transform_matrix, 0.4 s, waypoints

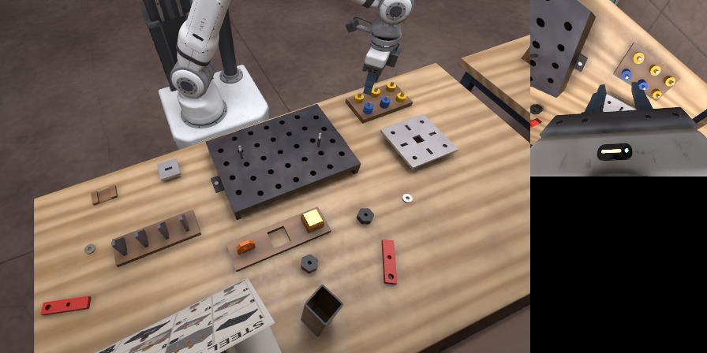R 362 437 919, 0 -1 -100, -62 78 0, 46. Base. Camera 909 -76 1522, -53 17 -83, 38 92 -5
matrix: -0.782 -0.624 -0.003 0.362 -0.624 0.782 -0.005 0.437 0.006 -0.003 -1.000 0.919; gripper: 0.046
base: 0.000 0.000 0.000

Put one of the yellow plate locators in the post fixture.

matrix: -0.723 -0.691 0.004 0.358 -0.691 0.723 -0.003 0.558 -0.001 -0.005 -1.000 0.909
